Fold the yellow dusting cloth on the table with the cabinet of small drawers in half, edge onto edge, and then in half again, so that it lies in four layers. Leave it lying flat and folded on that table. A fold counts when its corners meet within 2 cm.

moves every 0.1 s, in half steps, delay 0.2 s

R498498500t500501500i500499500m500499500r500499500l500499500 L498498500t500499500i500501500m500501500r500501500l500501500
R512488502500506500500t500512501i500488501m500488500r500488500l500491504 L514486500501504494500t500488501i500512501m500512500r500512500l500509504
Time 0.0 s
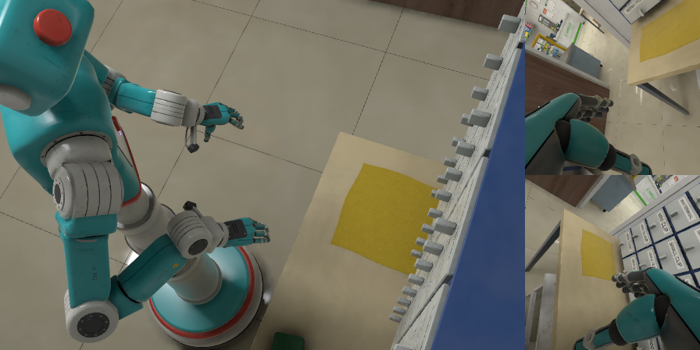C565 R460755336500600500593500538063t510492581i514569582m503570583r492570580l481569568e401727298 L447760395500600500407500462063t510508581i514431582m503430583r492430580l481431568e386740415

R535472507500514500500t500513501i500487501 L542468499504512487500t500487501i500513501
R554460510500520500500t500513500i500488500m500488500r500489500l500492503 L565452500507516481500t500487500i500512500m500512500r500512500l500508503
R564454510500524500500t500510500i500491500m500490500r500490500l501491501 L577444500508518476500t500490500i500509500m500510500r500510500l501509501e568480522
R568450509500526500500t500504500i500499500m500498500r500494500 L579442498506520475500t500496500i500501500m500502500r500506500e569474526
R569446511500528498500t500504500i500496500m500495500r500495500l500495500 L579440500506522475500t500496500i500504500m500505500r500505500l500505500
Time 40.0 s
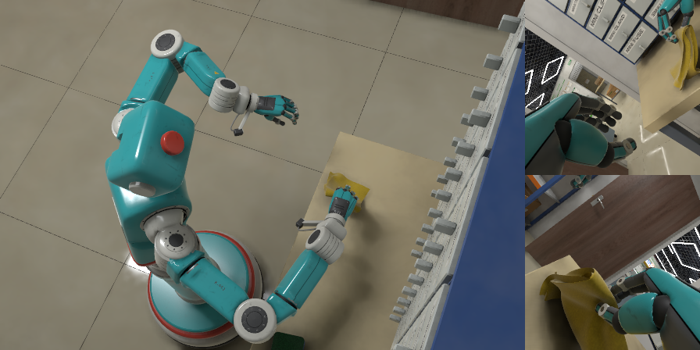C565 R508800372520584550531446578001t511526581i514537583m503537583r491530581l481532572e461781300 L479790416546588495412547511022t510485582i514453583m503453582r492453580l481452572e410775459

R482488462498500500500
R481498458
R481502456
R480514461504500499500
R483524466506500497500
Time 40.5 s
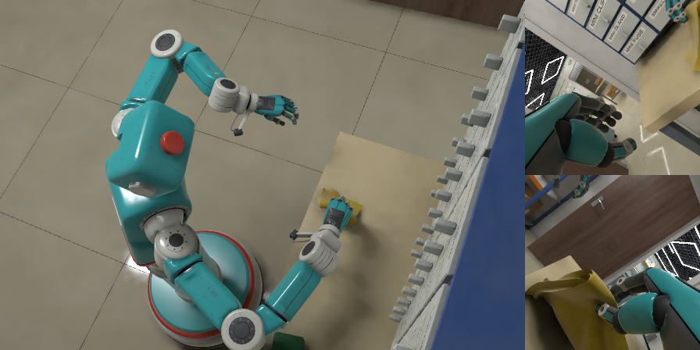C565 R504797362520585549532447579001t511526581i514537583m503537583r491530581l481532572e454779294 L479790416547588495412547511022t510485582i514453583m503453582r492453580l481452572e410775459

R489518480
R495506493502500500500
hold
R498498500
hold
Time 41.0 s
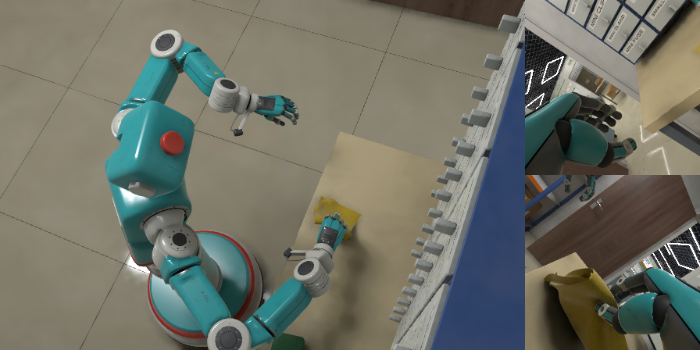C565 R502800357521583552531444577001t511526581i514537583m503537583r491530581l481532572e450778291 L479790416546588495412547511022t510485582i514453583m503453582r492453580l481452572e411775459

hold
hold
Re503512504
hold
hold
Re503506506
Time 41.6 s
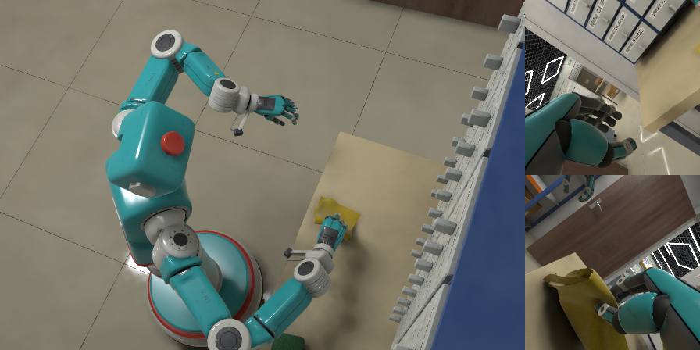C565 R502800357521583552531444577001t511526581i514537583m503537583r491530581l481532572e450779291 L479790416546588495412547511022t510485582i514453583m503453582r492453580l481452572e411776459

hold
hold
hold
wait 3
R495502497e498616527 Le504502499
R491512481506500497500e481634523
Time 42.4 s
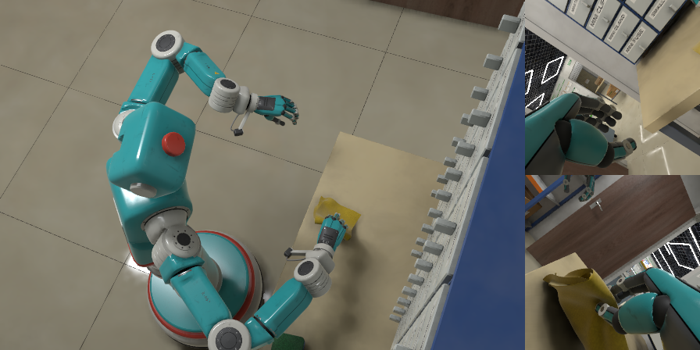C565 R502800357521583552531444577001t511526581i514537583m503537583r491530581l481532572e449780291 L479790416546588495412547511022t510485582i514453583m503453582r492453580l481452572e411776459

R491532445512510498500e454634513
R492550408516520497500
R487558403514518498500
R481548430512508496500
R482530464511500494500
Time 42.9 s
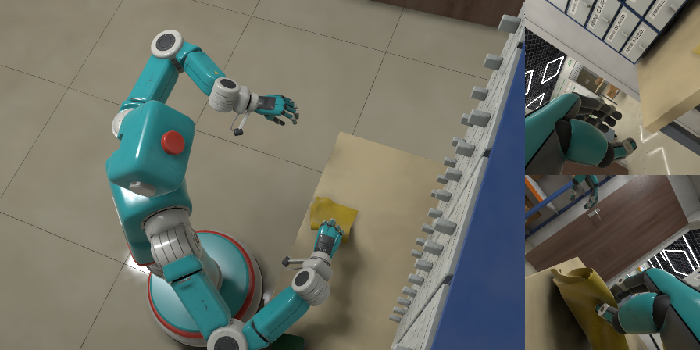C565 R499806349523578558529437572001t511526581i514537583m503537583r491530581l481532572e441802293 L479790416547588495412547511022t510485582i514453583m503453582r492453580l481452572e411775459

R489516483
hold
hold
hold
Rt500510496i499492497m500497498r500502500l500501500
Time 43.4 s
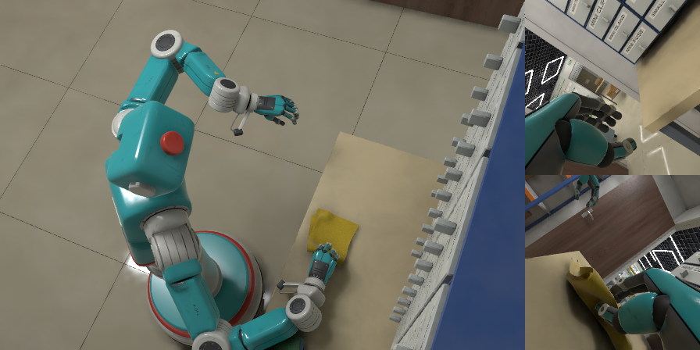C565 R497811344525574562527433569001t511526581i514537583m503537583r491530581l481532572e436807295 L479790416546588495412547511022t510485582i514453583m503453582r492453580l481452572e411775459

Rt500501499i499499499m500502499r499508501l499507501
Rt499491501i500508500m500509500r500515500l499514501
Rt499488501i500510500m500510500r500515500l500515500
Rt499487501i500510500m500509500r500511499
Rt500493501r501506499
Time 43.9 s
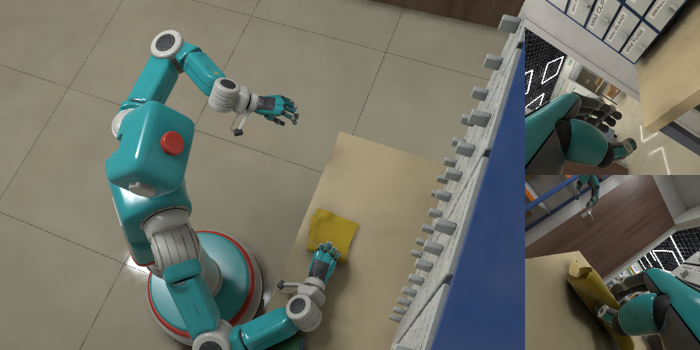C565 R497811345525574562527433569013t510521582i514543583m503544583r491542581l480543573e436807295 L479790416546588495412547511022t510485582i514453583m503453582r492453580l481452572e411775459

Rt500497500l501503499
hold
hold
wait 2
R494484491489500506500
R492466485475500510500
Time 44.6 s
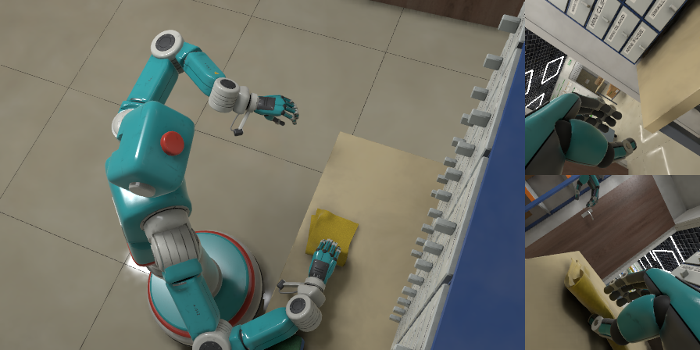C565 R497811345525574562527433569025t510514582i514548583m503548583r492548580l482549572e436807295 L479790416546588495412547511022t510485582i514453583m503453582r492453580l481452572e411775459

R494454491469500511500
R498450502467500511500
R502446512468500513500
R503444516468500513500
R501448516471502511500
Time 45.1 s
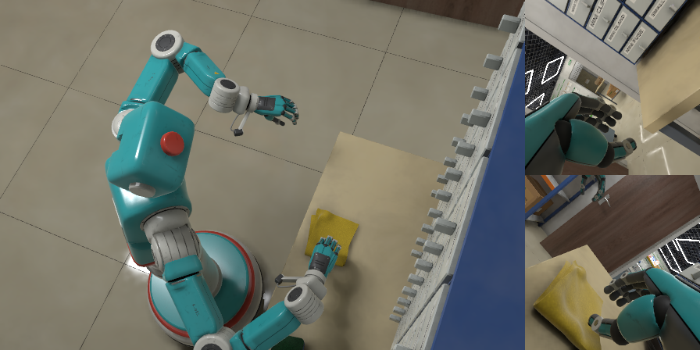C565 R497800343516590541533456584025t510514582i514548583m503548583r492548580l482549572e442790289 L479790416546588495412547511022t510485582i514453583m503453582r492453580l481452572e411775459

R500456512475502508500
R497472509487500506500
hold
R496498499500500500500
R496500499
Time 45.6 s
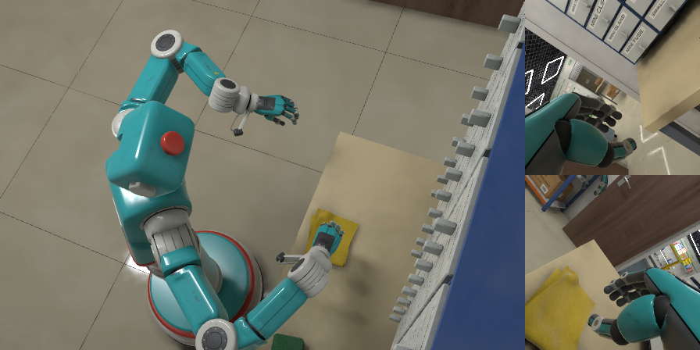C565 R498791346509597524536474590025t510514582i514548583m503548583r492548580l482549572e447771290 L479790416547588495412547511022t510485582i514453583m503453582r492453580l481452572e411775459

hold
R494500499 L499500496500500498500
R489508498494500501500 L506508471499504494500
R487516496490500504500 L511520444498506490500
R485522496487500506500 L516526425498508488500
R483526497485500506500 L519528414498510486500e565532461
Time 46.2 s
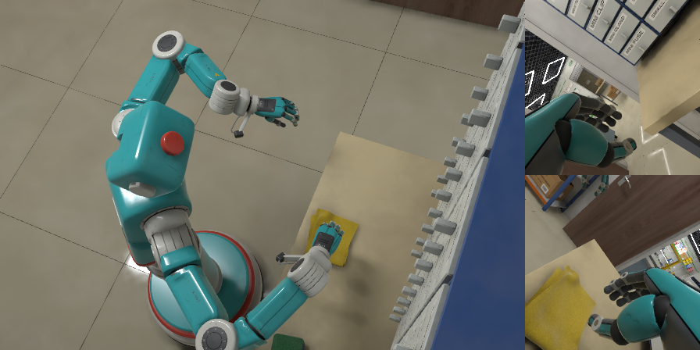C565 R497793345509597522536476590025t510514582i514548583m503548583r492548580l482549572e447771289 L480791412549587494414549512022t510485582i514453583m503453582r492453580l481452572e415778457

R481528497485500504500 L518530412497510484500e562536456
R481526495486500504500 L518530412497510484500e558542446
R481526495487500506500 L518530412496510485500e551544441
R481526497485500506500 L520530412496510485500e545544438
R481526497485500506500 L519530414496510485500e538542435
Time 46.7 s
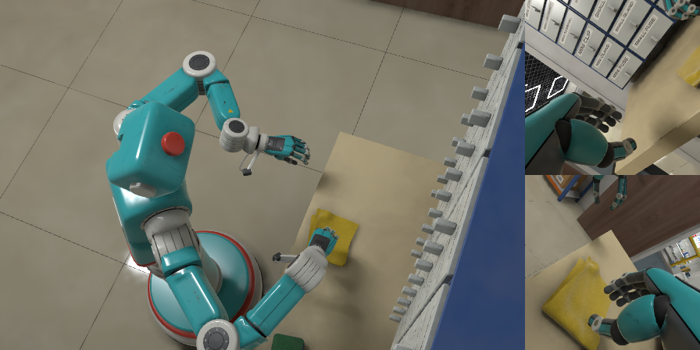C565 R494800344504599509537490592025t510514582i514548583m503548583r492548580l482549572e447772289 L486799389559580487422560518022t510485582i514453583m503453582r492453580l481452572e431788444

R483524495486500504500 L518528420496510486500e530538436
R483520497488500504500 L515524429496508488500e522530444
R486516498490500504500e505492503 L511520444496506490500
R489510498e505496503 L505510467499504494500
Re502498502
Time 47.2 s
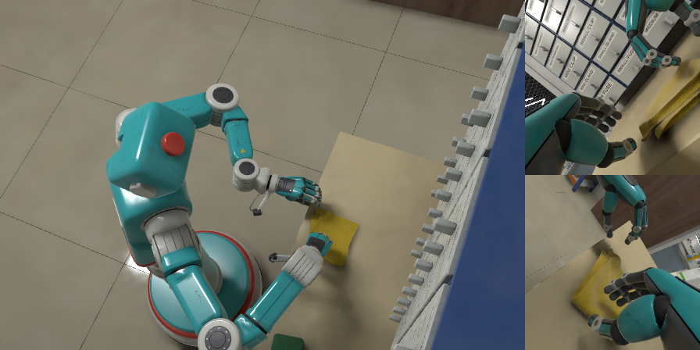C565 R490807343499600497538503593025t510514582i514548583m503548583r492548580l482549572e448771290 L492806367566572480431569521022t510485582i514453583m503453582r492453580l481452572e438796428

R494498499498500500500
L496500503
hold
hold
hold
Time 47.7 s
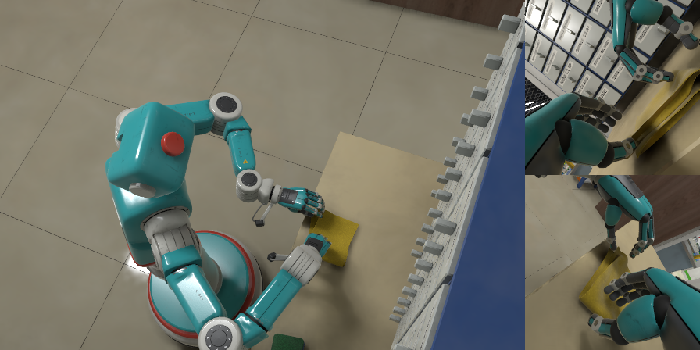C565 R490808343498600495538505593025t510514582i514548583m503548583r492548580l482549572e448771290 L492807365567571479433571522022t510485582i514453583m503453582r492453580l481452572e439797427

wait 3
R493506497 L498504500
R493512497 L498510500
R495516497 L500512500
R496518499 L500512502
R496516499 L498512502
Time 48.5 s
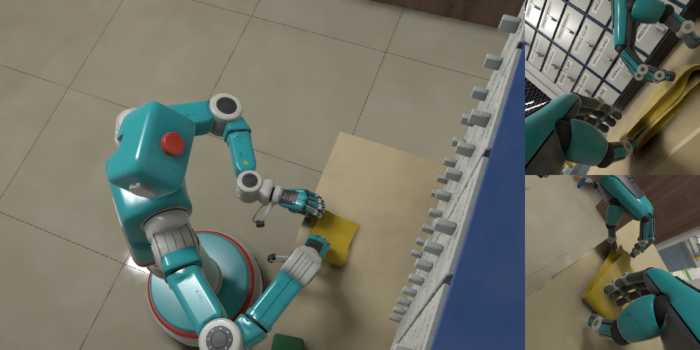C565 R490810342498600495538505593025t510514582i514548583m503548583r492548580l482549572e447772290 L493809365567571479433570522022t510485582i514453583m503453582r492453580l481452572e438798427

R496512499 L498510502
R495506497 L498506502
hold
hold
Ri500499500m500499500 Lt499504500
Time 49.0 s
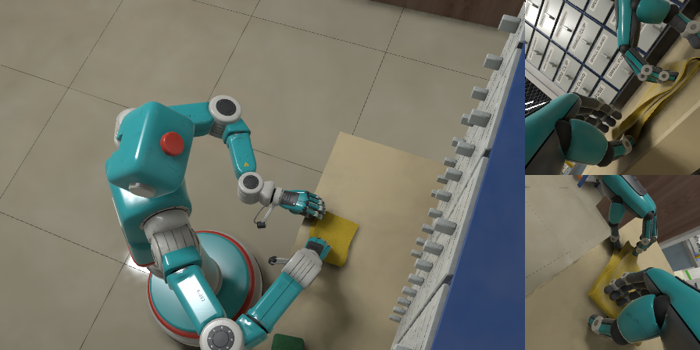C565 R490813342498600495538505593025t510514582i514548583m503548582r492548580l482549572e448773290 L493811365567571479433571522019t510482582i514453583m503453582r492453580l481452572e438799427

R494500499500498500500 Lt499505500
R493500495500496500500
R493500491500494500500 Lt499506501
R492502489500492500500 Lt499506501
R490502487500490500500 Lt499507501
R490500487498492500500m499500501
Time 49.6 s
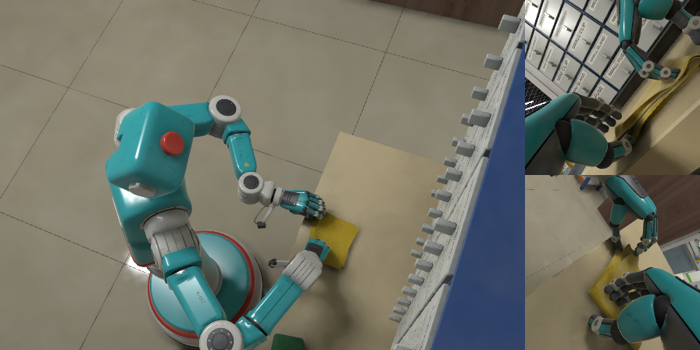C565 R489813341499600496534504594025t510514582i514549583m503548582r492548580l482549572e447775289 L493811365567571479433570522019t510483581i514453583m503453582r492453580l481452572e438799427

R492502487498494500500i500497500 Lt498508501
R493502491498496500500i500496499
Rm500499500 Lt498509501
Ri500495499
Lt498509501
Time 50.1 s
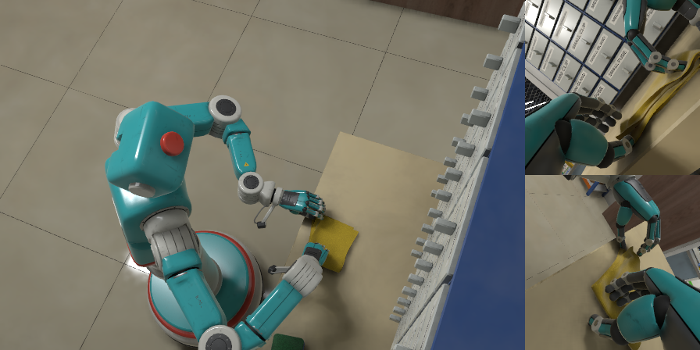C565 R489813339499600495529505596025t510514582i514548582m502548583r492548580l482549572e446780289 L493811365567571479433570522020t511483582i514453583m503453582r492453580l481452572e438799427

R496498499 L496498501t498510501
R496482499 L486484504
R496466499500500500500i501497500 L477470510
R498454500506502497500i501500501 L488466526500506498500
R503450504512504496500i500502501 L509472541500514498500t500496500
R511452508519506493500 L537480553498524498500t501493500
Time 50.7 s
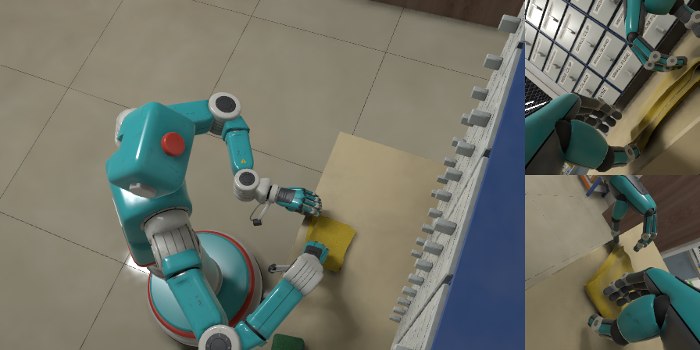C565 R489807339499600497530504595023t510514582i514545582m502547583r492548580l482549572e446778289 L491807367567571478433571523029t509492583i514453583m503453582r492453580l481452572e437797430

R518456509525506492500 L560488559498530498500
R520458509527506492500i500501500 L575500553500530498500
R517460507525506490500 L582510544500528498500
R513464506519506491500 L577516536498524498500
R507470505515506494500 L564516530498520498500
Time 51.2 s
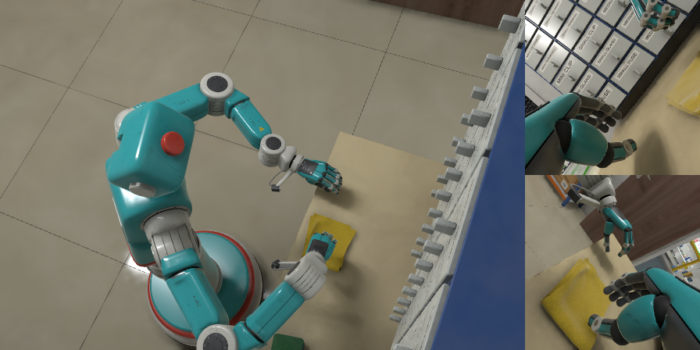C565 R495796342507598517534482592024t510514582i514548583m502547583r492548580l482549572e446777289 L507806380561570462441572538022t510486583i514453583m503453582r492453580l481452572e436790437

R503482504510504496500 L535510519500512500500
L511502508
R494498499
hold
hold
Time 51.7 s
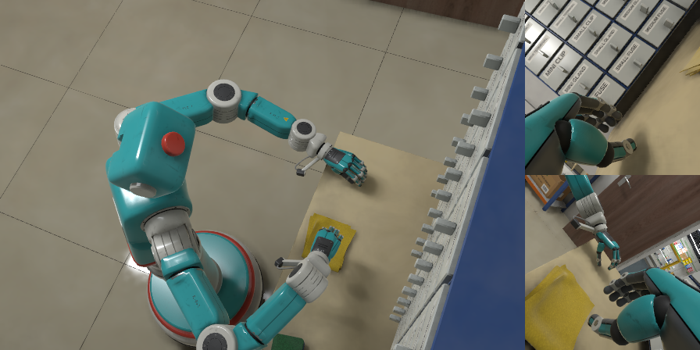C565 R497792343510597524536474590024t510514582i514548583m502547583r492548580l482549572e446776289 L516808384557570456445572543022t510485583i514453583m503453582r492453580l481452572e440788431

hold
hold
R492500501 L494498501
hold
R494500499
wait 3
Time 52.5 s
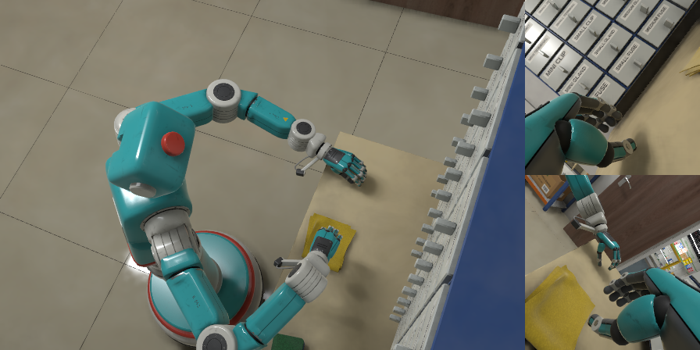C565 R497792343510597524536474590024t510514582i514548583m502547583r492548580l482549572e446776289 L516808384557570456445572543022t510485583i514453583m503453582r492453580l481452572e440789431

R496500503500510500500 L491496509
R501502508498522500500 L487496518
R504504510496530503500 L486494525500498500500
R504506510496532503500 L484492525
R506506509496534503500 L482492527502498502500
R506504509496534503500 L482492529502498502500
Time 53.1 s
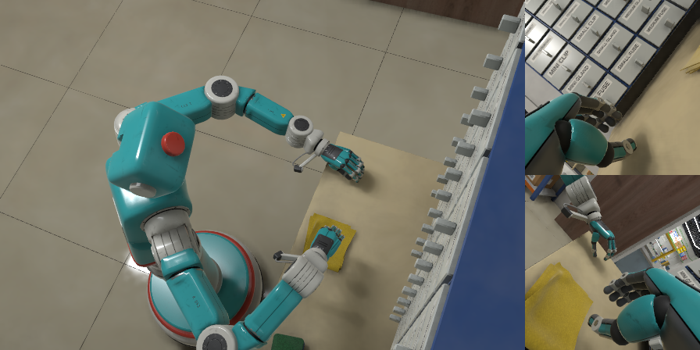C565 R498793344512597520551476583024t510514582i514548583m502547583r492548580l482549572e446776289 L514807388557570457445572542022t510485583i514453583m503453582r492453580l481452572e438788436

R506504511496536503500 L485494531
R508504511496538503500e510452513 L485494531500498502500
R508504511496538503500 L484492527
R508506511497536505500 L484492525500498502500
R508506511499536504500 L487494520
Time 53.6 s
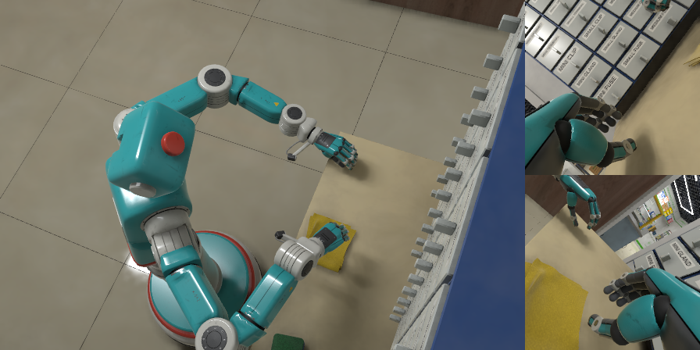C565 R501794347515598512575481563024t510514582i514548583m502547583r492548580l482549572e448766291 L511806395557571458443570542022t510485583i514453583m503453582r492453580l481452572e434785442

R508506511499538504500 L489496518
R508506511499538504500 L492496513502500500500
R510508511499538504500 L493496507
R510510511499536504500 L494498503
R510510513499536504500
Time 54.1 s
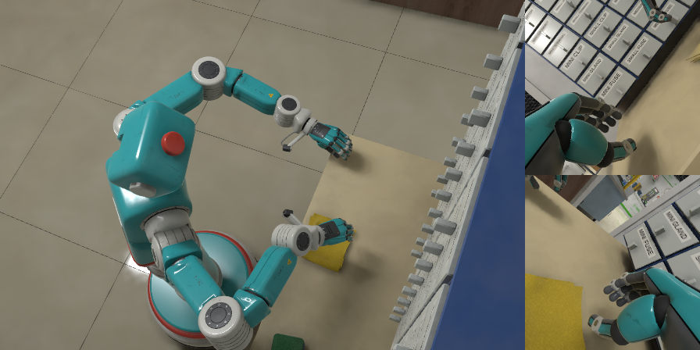C565 R504796350514599505593485535024t510514582i514548583m502547583r492548580l482549572e452754298 L509805400556572459442570543022t510485583i514453583m503453582r492453580l481452572e431783445

R510512513501538504500
R510514513501538504500
R510516511501538504500
R510518511501538504500
R510518511501538504500e532506546
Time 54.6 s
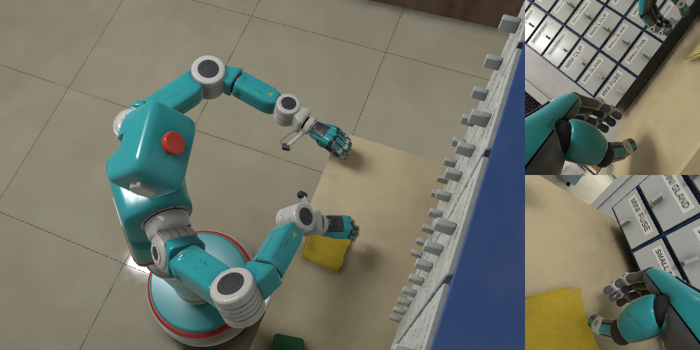C565 R508800353511599500599489502024t510514582i514548583m502547583r492548580l482549572e459749310 L508805400556572459442569543022t510485583i514453583m503453582r492453580l481452572e431783445

R510518511501536504500e531514542
R510520511501536504500e531520540
R510520511501536506500e530524538
R507518509503534504500e528528534
R507516509503530504500e523526531
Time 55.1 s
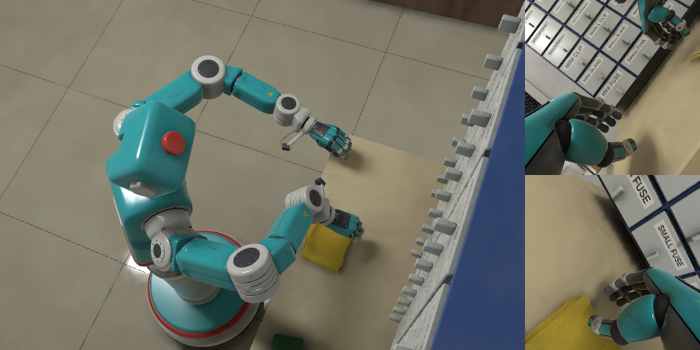C565 R511806356506600498595494469024t510514582i514548583m502547583r492548580l482549572e466752320 L508805400556572459442569543022t510485583i514453583m503453582r492453580l481452572e431783445

R507514507503526504500e519522529
R505510505500522502500e517520528
R501506504500514500500
hold
hold
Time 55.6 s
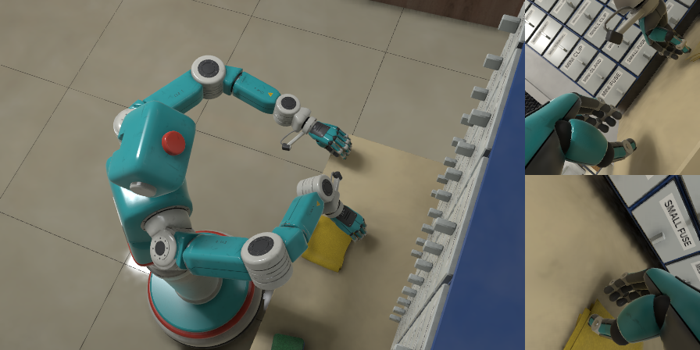C565 R513810358503600498584497446024t510514582i514548583m502547583r492548580l482549572e470756325 L508805400556572459442569543022t510485583i514453583m503453582r492453580l481452572e431783445

R498498498
hold
hold
R500496500
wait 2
R498498498
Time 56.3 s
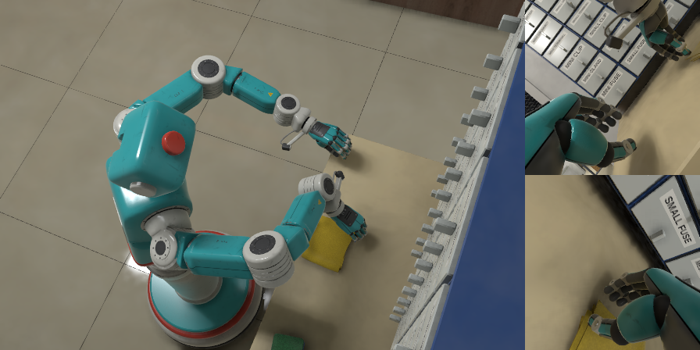C565 R514810358503600499584497446024t510514582i514548583m502547583r492548580l482549572e470756325 L508805400556572459442569543022t510485583i514453583m503453582r492453580l481452572e431783445

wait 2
R498508500
R498516498
R498518498
R496514499
R496508499
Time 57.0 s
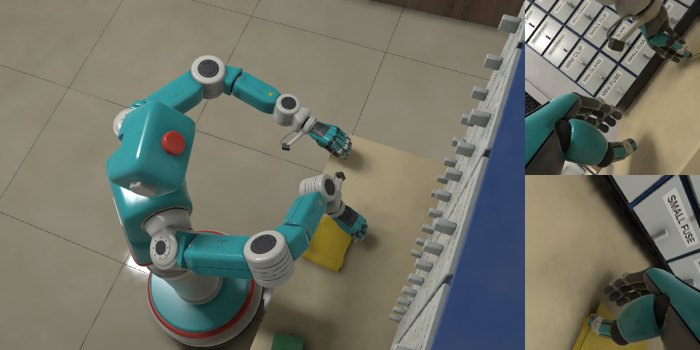C565 R514812357503600499584497446024t510514582i514548583m502547583r492548580l482549572e470758325 L508805400556572459442569543022t510485583i514453583m503453582r492453580l481452572e431783445

hold
hold
hold
R500502498t500504501i500494500m500494500r500496500l500495500
hold
R500502498t500505500i500494499m500494499r500496500l500495500
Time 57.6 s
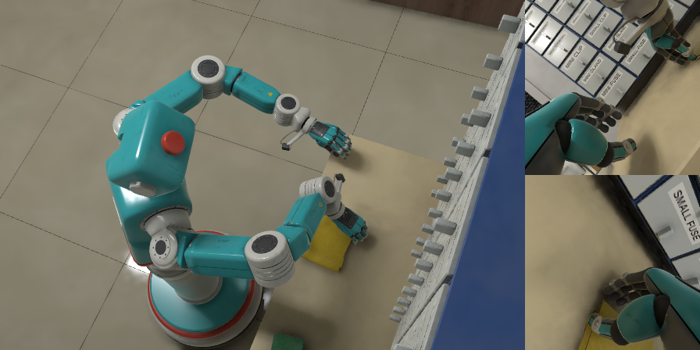C565 R514813357503600499584497446024t510514582i514548583m502547583r492548580l482549572e471758325 L508805400556572459442569543022t510485583i514453583m503453582r492453580l481452572e431783445

R501504496t500507500i500496500r500496500l500495500
R501504496t501505499i500497500r500491500l500492500
R501502496t501509498i500496499m500498500
Rt502514495i500492497m500495499r500492500l500494500
Rt502513495r500496500
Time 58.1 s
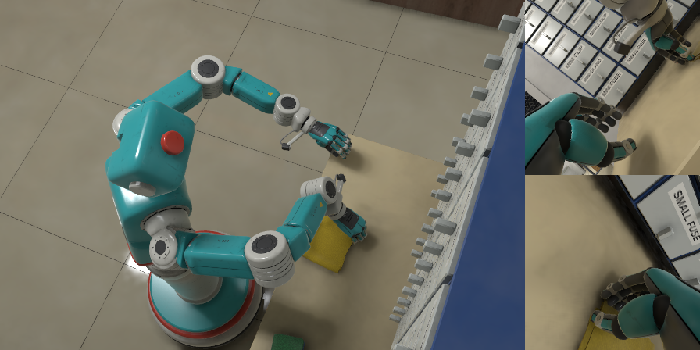C565 R514813357503600499584497446011t510520582i514540583m502541582r492540580l481540572e471758325 L508805400556572459442570543022t510485583i514453583m503453582r492453580l481452572e431783445

hold
Ri499496499r500499500l500499500
Rm500499500r500499500
Rt499493503i500504501m500504501r500505500l500503500
R502496498t500493503r500507500l500505500
R509490493m500504501r500506500
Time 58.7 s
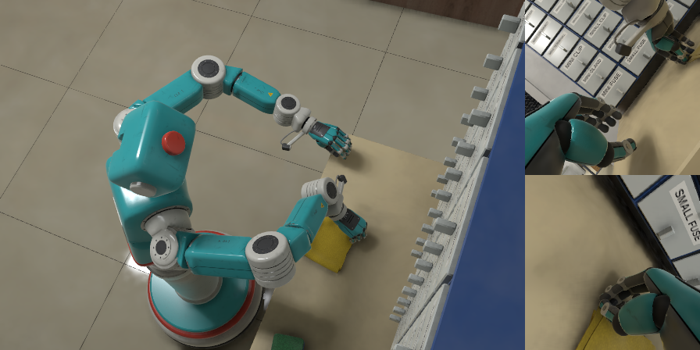C565 R515814357503600499584497446000t510530579i513535582m502536581r492534580l481535572e471758325 L508805400556572459442569543022t510485583i514453583m503453582r492453580l481452572e431783445

R511472490t500496502l500504500
R503448493
R489430506498498498500
R471420519495494493500e489478496
R456420527492490489500e488476498
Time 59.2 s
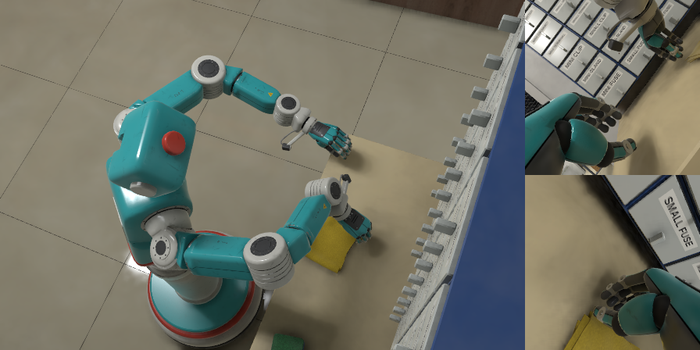C565 R517806355503600499584497446008t510522582i514539582m502540582r492540580l481541572e469754324 L508805400556572459442569543022t510485583i514453583m503453582r492453580l481452572e431783445

R450426528492488487500e485470504
R459446523494490489500
R480474511
hold
hold
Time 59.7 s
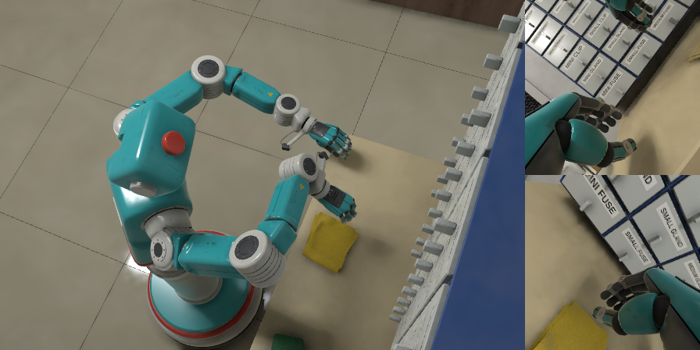C565 R507789361512599494587486453008t510522582i514539582m502540582r492540580l481541572e465748323 L508805400556572459442569543022t510485583i514453583m503453582r492453580l481452572e431783445

hold
hold
Rt500497499i500504500m500504500r500503500l500505500
Rt499492500i499503500m501503500r501504500l500506500
Rt499490501i499505501m501506502r501506502
Rt498488500i499506501m500506502r501506501l500506500
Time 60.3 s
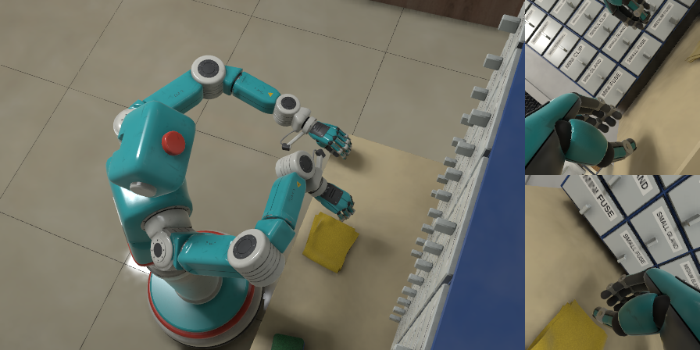C565 R507789361512599494587486453013t510520582i514542582m503542582r492542580l481545572e465748323 L508805400556572459442569543022t510485583i514453583m503453582r492453580l481452572e431783445

Rt498489500i500505501m500506502r500506501l501506500
R496498501t499492499i500504500m500506501r499506501l501506500
Ri500504500m500507501r499506501l501506499
Ri500504500m500507501r499506500l500506499
Ri500505500m500507501r500506500l500506499
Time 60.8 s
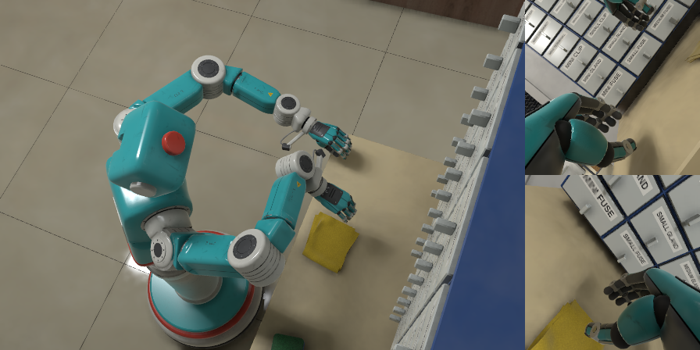C565 R507789362512599494587486453034t508506582i513549583m503551585r492551582l482554572e465748323 L508805400556572459442569543022t510485583i514453583m503453582r492453580l481452572e431783445

Ri500504500m500507500r500506500l499505499
Ri501504500m500507500r500506500l499505498
Ri501504500m500507500r499506500l499505498
R498502498500498500500i500504499m500507499r499507499l499505498
R496524499503494504500m500507499r499507499l499505498
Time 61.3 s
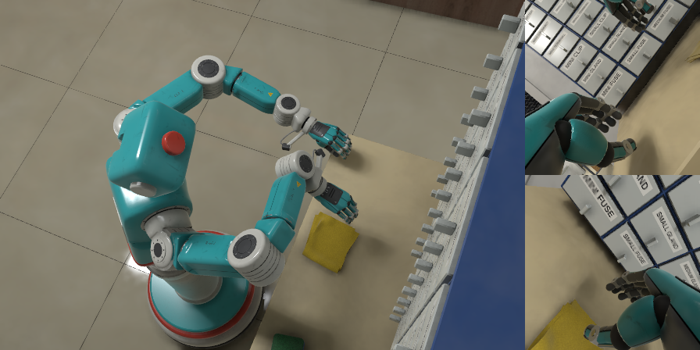C565 R507789362512599494587486453044t508505582i514555583m503562586r492560582l481562570e465748323 L508805400556572459442569543022t510485583i514453583m503453582r492453580l481452572e431783445

R495548497503490508500m500507499r500507499l499505498
R493562495506486511500i500501500m500507499r500506498l499505498
R493568493506484513500m500507498r500506498l499505497
R493564495506484513500m500507498r500506498l499505497
R493552497504488510500m500507498r500506498l499505497
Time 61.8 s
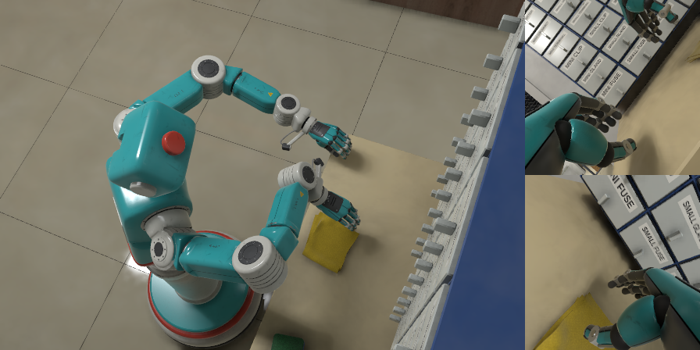C565 R506801361505600498592495462051t508505582i514558583m503573584r491570580l479570567e467753320 L508805400556572459442569543022t510485583i514453583m503453582r492453580l481452572e431783445

R495530497501492506500m500507498r499506497l499504497
Rm500506497r499506497l499504497
Rm500506497r499506497l499502499
Rm500506497r500506497
Rm500506497r500506497l499502498
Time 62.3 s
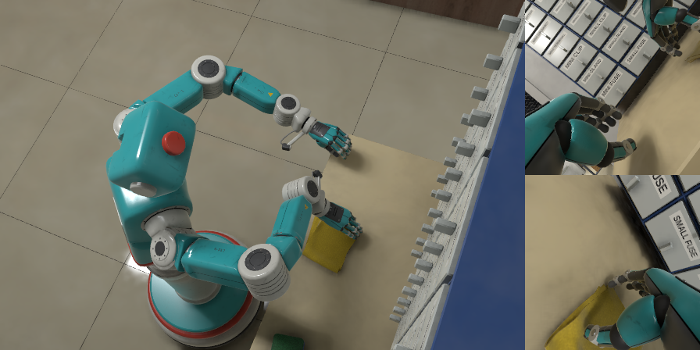C565 R506808360500600500595500468056t508505582i514558583m503583580r490580576l478576562e468756319 L508805400556572459442569543022t510485583i514453583m503453582r492453580l481452572e431783445

R498504500498500500500m500506496r500505497
R498510500494500501500m500505497r500504497
R496514501490500504500r500503498
R496516501488500504500
R498514500490500504500
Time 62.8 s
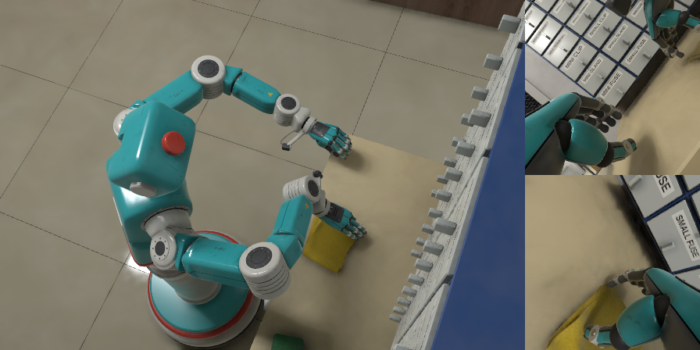C565 R506810360499600496595500468060t508505582i514558583m503592576r490587572l477578561e469757321 L508805400556572459442569543022t510485583i514453583m503453582r492453580l481452572e431783445

R498510500492500501500
R496506501
R496502501498500500500
hold
hold
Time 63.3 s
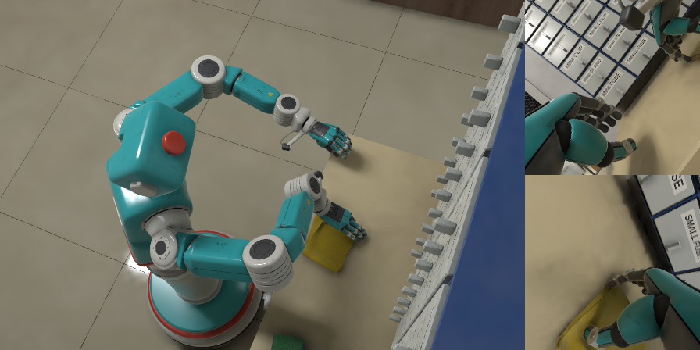C565 R506813360497599490595500468060t508505582i514558583m503592576r490588572l477578560e470757323 L508805400556572459442569543022t510485583i514453583m503453582r492453580l481452572e431783445

Rt499495500
hold
hold
hold
hold
hold
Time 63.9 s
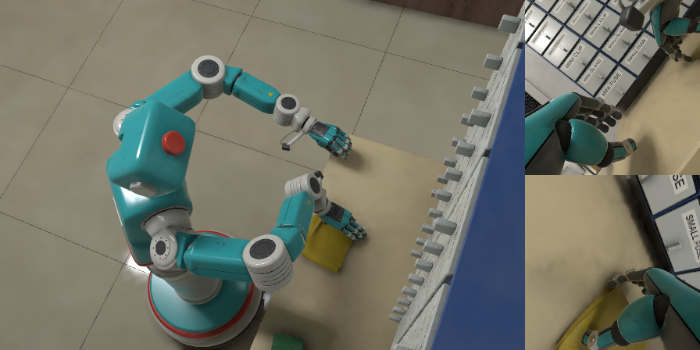C565 R506813360497599490595500468063t507500582i514558583m503592576r490588572l477578560e470757323 L508805400556572459442569543022t510485583i514453583m503453582r492453580l481452572e431783445

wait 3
R498486500
R498474500
R498470498
R496474499
R496482501
hold
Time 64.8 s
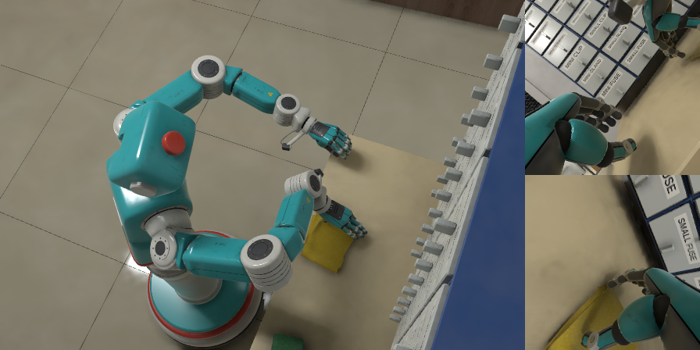C565 R506808360497599490595500468063t507500582i514558583m503592576r490588572l477578560e469755322 L508805400556572459442569543022t510485583i514453583m503453582r492453580l481452572e431783445

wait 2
Rt500497499
Rt501504501
Rt501512502
hold
Rt501512501
